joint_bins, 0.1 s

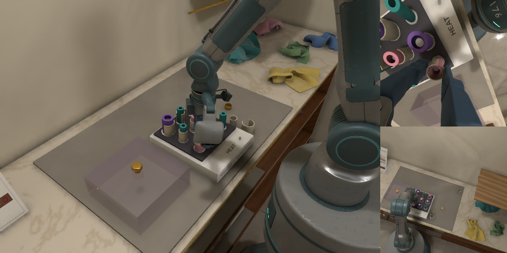R joints 6 14 133 0 33 -32, 406 -39 122, 1 0 -100, -43 90 0, 35. Torso joints 151. Camera 239 601 727, 23 -73 -65, -95 -31 1

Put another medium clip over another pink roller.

128 131 129 128 124 128 70 128
